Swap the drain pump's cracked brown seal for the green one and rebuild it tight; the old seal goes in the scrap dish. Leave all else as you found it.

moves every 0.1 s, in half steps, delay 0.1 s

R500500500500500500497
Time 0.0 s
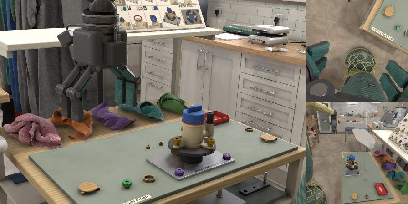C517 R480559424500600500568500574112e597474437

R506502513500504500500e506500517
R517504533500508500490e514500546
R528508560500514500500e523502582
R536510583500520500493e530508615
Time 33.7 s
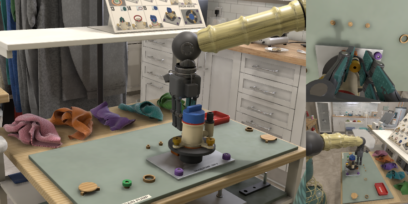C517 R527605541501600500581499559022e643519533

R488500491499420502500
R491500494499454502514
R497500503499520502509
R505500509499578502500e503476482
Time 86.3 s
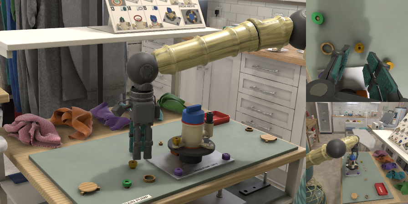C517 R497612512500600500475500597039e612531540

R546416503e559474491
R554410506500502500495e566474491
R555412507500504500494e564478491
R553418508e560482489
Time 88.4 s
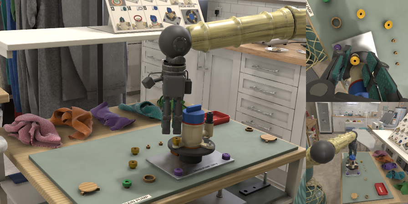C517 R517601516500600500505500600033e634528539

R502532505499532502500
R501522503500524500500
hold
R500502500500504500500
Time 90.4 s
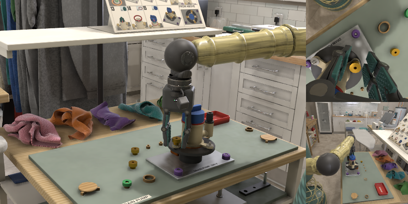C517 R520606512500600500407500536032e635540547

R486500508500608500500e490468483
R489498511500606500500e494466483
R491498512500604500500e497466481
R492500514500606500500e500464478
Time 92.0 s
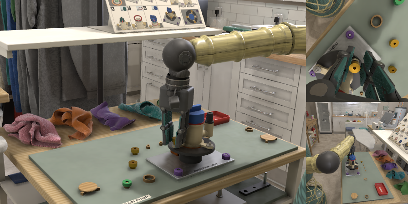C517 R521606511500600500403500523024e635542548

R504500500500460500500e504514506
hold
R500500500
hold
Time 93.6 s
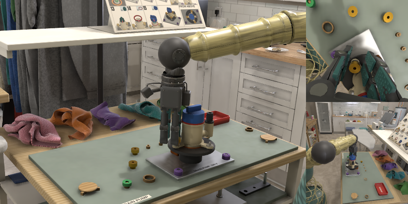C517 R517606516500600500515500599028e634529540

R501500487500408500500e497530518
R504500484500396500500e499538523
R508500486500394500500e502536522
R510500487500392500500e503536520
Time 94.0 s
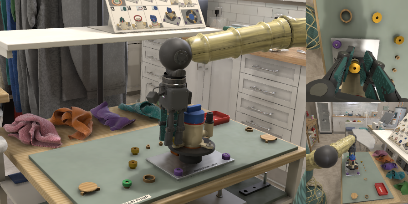C517 R518606513500600501445499584023e634535544

R513500490498394499500e508536518
R514498493498394499500e509534516
R512500496501408498500e505530515
R509498499501434498500
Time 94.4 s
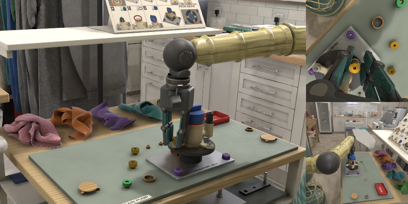C517 R521606511500600500403500523023e635542548

R502498501500484500514
R492498503500550500508
R485498505501594498500e489468485
R483498506501606498500e487468484
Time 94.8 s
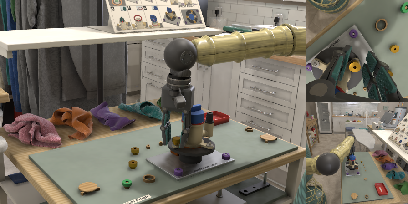C517 R519606512500600500411500546032e635540546

R487500510500606500500e491470484
R490500513500606500500e497468481
R493500512500606500500e499466480
R495500513500608500500e502466479
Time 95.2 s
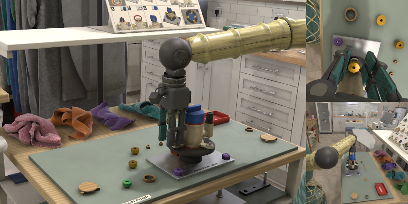C517 R517606515500600500471500596032e633533543

R499498513502592501500e503470482
R502500507502564501500e503480488
R500500500500514500484
R499500491500450500500
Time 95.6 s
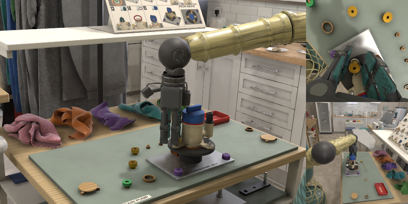C517 R517606516500600500515500599025e633529540

R501498486500408500500e499530519
R504498484500394500500e499538523
R506498485500392500500e501536520
R508498486500392500500e503534519
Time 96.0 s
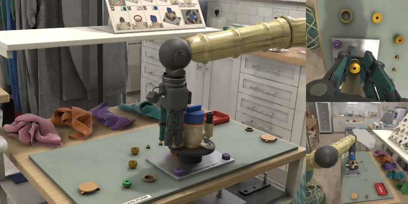C517 R518606513500600500445500583023e633535544

R511498489500394500500e503536519
R512498492500394500500e508534518
R513498494500408500500e509528514
R509498499498434499500e507520509
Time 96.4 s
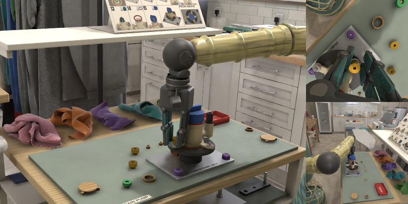C517 R521606511500600501403500523023e635542548

R502498501498486499514e501506503
R492498503500550500508
R485500505501592498500e489470485
R485500505501608498500e490468483
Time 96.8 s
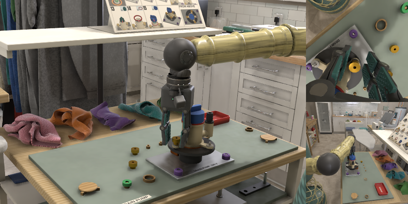C517 R519606512500600500411500546032e634540547

R487500510500612500500e494466483
R490498513502610501500e497464481
R494498515502610501500e499466480
R496498516500612500500e502466479
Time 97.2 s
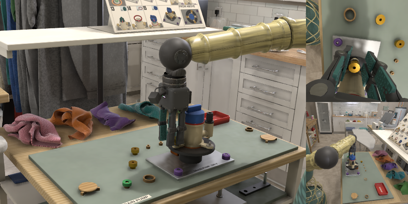C517 R517606515500600500474500597032e633533543

R500498515500604500500e502466477
R501500509500564500500e501478486
R499500502500522500500e502492494
hold
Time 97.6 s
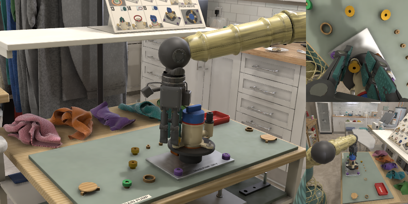C517 R517606517500600500523500597032e634528540

R501498498
hold
hold
hold
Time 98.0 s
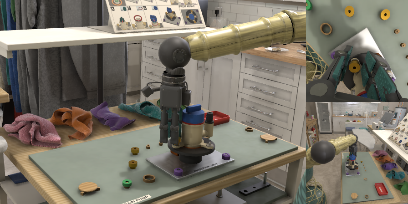C517 R517606517500600500523500597032e634528540

R499498497
R499498497
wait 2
R498500493500456500484e498516510
R499500487500412500500
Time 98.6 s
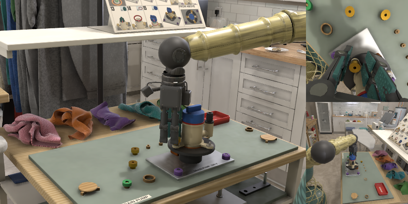C517 R517606517500600500519500598032e634529540

R501502486500396500500e498536523
R506502485500394500500e501538524
R508502486500394500500e505536521
R511502487500394500500e507536520
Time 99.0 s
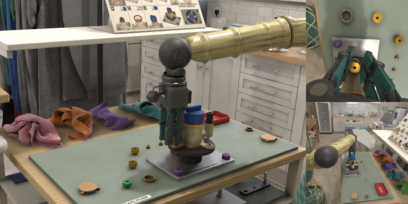C517 R518606513500600500445500583024e633536545

R513502490500394500500e510536519
R516502493500398500500e510534517
R512502496498422499500e510526513
R507500498498456499514e506514507
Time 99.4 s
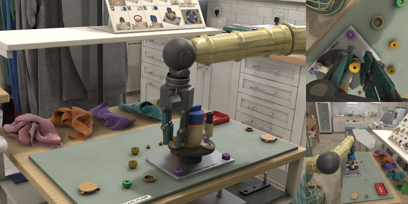C517 R521606511500600501403500522024e635543548

R498500499500518500508
R488502502500576500500e491478490
R485500505500602500500e486472486
R486500508500606500500e491468484
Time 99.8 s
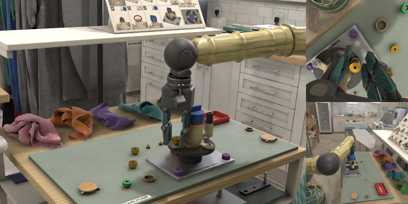C517 R520606512500600500411500546032e634539546

R489500511500606500500e495466481
R491498512500606500500e497466481
R495498513500606500500e499466480
R497498514500602500500e501468481
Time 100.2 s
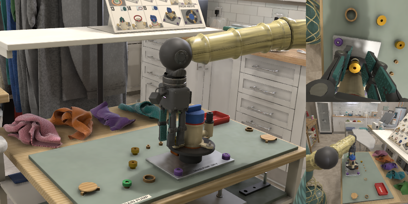C517 R517606514500600500471500596032e633532542

R499498513500580500500
R500498506500544500484
R500500496500482500500
R500500489502424501500e498526516
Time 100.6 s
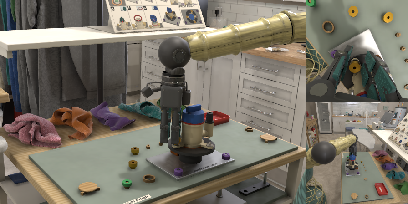C517 R517606516500600500516500599024e633529540

R502500484500398500500e499538523
R504500484500392500500e500536522
R508500486500392500500e503536520
R510500487500394500500e507536520
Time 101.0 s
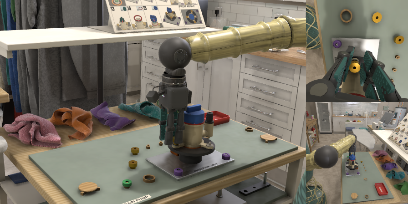C517 R518606513500600501445500584024e633536545

R513500490498394499500e508534518
R514500492498398499500e509532516
R510500495498422499500e508526512
R507500498500456500514e503518508
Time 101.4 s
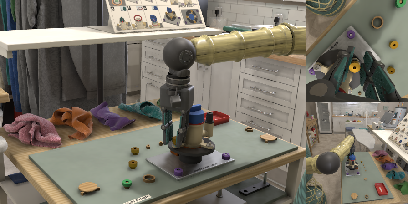C517 R521605511500600500403500523024e635543548

R498502499500518500508
R489502500498574499500
R486500503498602499500e487470484
R486498508500608500500e491468484
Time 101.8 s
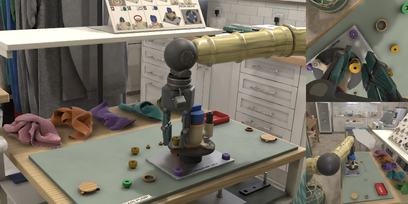C517 R520606512500600500411500546032e634539546

R489498513500606500500e494468483
R490498513500604500500e497466481
R494498515500606500500e499466480
R499498514500602500500e504468480
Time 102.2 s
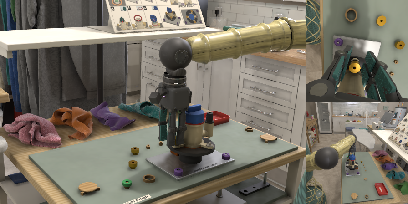C517 R517606514500600500471500596032e634532542

R502498512502578501500e502476484
R500500506502544501484
R499500497500480500500
R501500487500420500500e496526516
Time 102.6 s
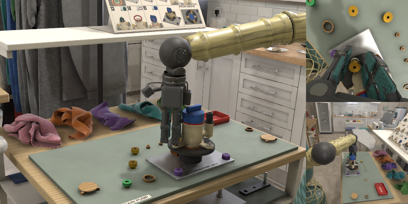C517 R517606516500600500516500599025e634529541

R502500484500394500500e498538523
R505500483500390500500e498538521
R507500483500388500500e501536520
R510500485500388500500e503536519
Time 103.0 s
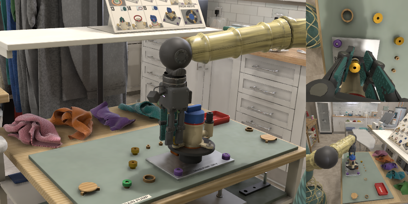C517 R518606513500600501442500582023e634537545

R513500488500390500500e508536518
R516500491498392499500e510534517
R513500494498418499500e508528514
R507500498498460499500
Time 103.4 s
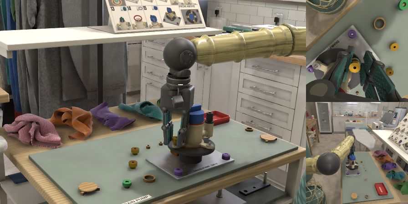C517 R521606511499600500401499516023e636544548

hold
R501500498
hold
R496500499501524498514
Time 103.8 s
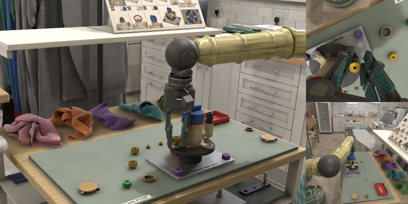C517 R521606511499600500400499506023e636544549

R490500498501566498508
R485500500500596500500e486472486
R484500507500606500500e491472486
R489502513500608500500e493470484
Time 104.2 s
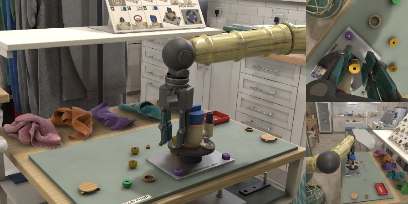C517 R519606512500600500422500563032e634539546

R491498512500606500500e497466481
R493496512500606500500e499466480
R497498514500606500500e502466479
R499498514502592501500e503470482
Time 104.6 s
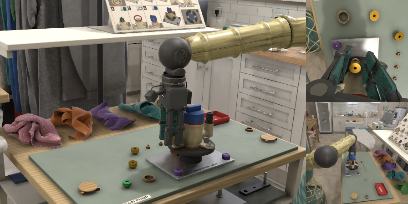C517 R517606515500600500490500600032e633532542

R499498508502566501500e501478487
R498498499500514500484
R499500491500448500500
R501502487500408500500e499532519
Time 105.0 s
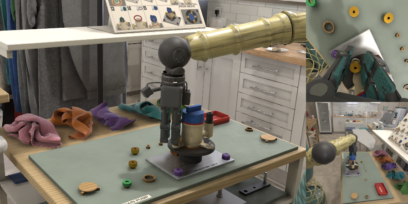C517 R517605516500600500501500600024e633530541

R503502482500394500500e499540523
R507502483500392500500e500538522
R508502484500392500500e503534519
R511502487498392499500e505536519
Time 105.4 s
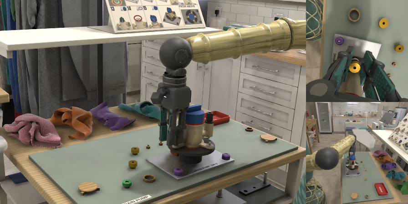C517 R518605512500600501430499572023e634537545

R513502490498392499500e508536518
R513502494498406499500e509532516
R510502497498432499500e506524511
R503502499498484499515e501508503
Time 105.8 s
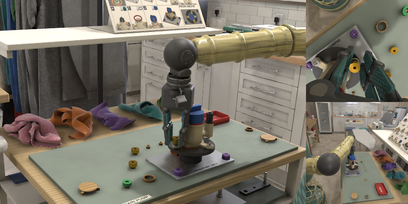C517 R521605511500600500401500514023e635543548

R493502502500548500508
R486502503500590500500e490474487
R485498505500604500500e491470486
R488500508500606500500e493468484
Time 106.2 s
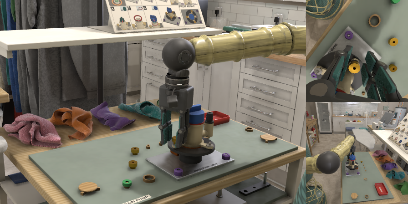C517 R519606512500600500422500563031e634539546

R491498512500606500500e497466481
R493498512500606500500e499466480
R497498514500606500500e501468481
R499498513500590500500e502472484
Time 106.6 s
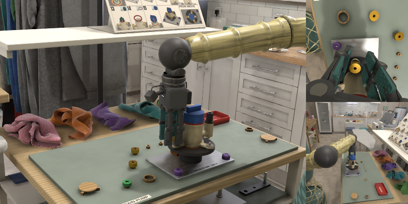C517 R517606515500600500491500600031e633532542

R500500511500564500500e503480486
R499500502500514500484e500496496
R499498491500450500500
R500498485502408501500e497528518
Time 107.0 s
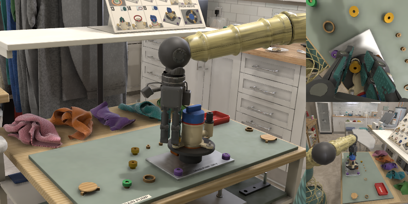C517 R517606516500600500501500600023e633530541

R503498482500394500500e498536523
R505498483500392500500e500536522
R508498486500394500500e503534519
R509498488498394499500e506534517
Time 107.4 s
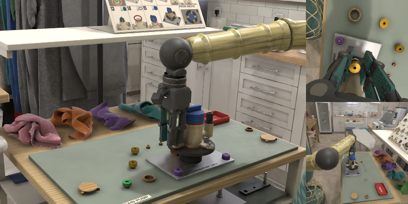C517 R518606512500600501429499571023e634538545

R513498490498394499500e508534518
R511498494500408500500e509530516
R510498497500434500500e506522511
R501498498500486500514
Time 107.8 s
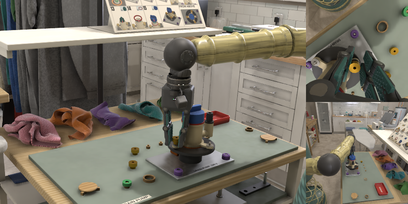C517 R521606511500600501401500513023e635544549

R492498499500550500508
R488500502500592500500e491472486
R487500506500606500500e493472484
R487500510500610500500e494468483
